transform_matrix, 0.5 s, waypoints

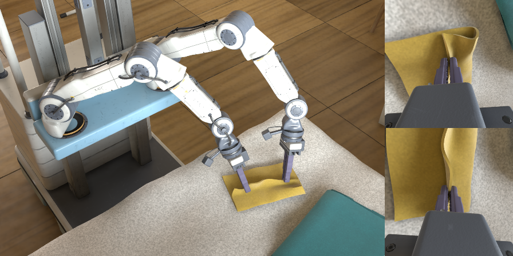R 731 185 38, 37 13 -92, 88 -36 31, 3. L 776 311 39, 22 -26 -94, 88 -36 31, 3. Camera 1542 -550 1322, -61 41 -68, 58 81 -4
right matrix: 0.287 0.882 0.375 0.731 0.926 -0.356 0.129 0.185 0.247 0.310 -0.918 0.038; gripper: 0.003
left matrix: 0.415 0.882 0.222 0.776 0.897 -0.356 -0.262 0.311 -0.152 0.307 -0.939 0.039; gripper: 0.003

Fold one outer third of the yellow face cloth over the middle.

right matrix: 0.286 0.882 0.375 0.720 0.926 -0.356 0.130 0.190 0.248 0.310 -0.918 0.039; gripper: 0.027
left matrix: 0.415 0.883 0.220 0.764 0.897 -0.357 -0.261 0.317 -0.152 0.305 -0.940 0.040; gripper: 0.027
